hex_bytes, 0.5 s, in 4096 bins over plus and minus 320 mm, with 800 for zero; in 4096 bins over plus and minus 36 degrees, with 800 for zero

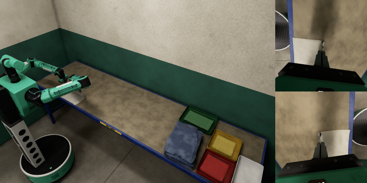R -650 1351 1675, 13 98 18, -55 22 -80, 2. L -839 1352 1805, 12 98 17, 56 -21 80, 2. Base. Camera 1470, 0 63 78, 100 0 0

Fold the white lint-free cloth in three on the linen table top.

80273D7A467F7FE7FEF6C7FD8C17A598E7FD801F77800800800
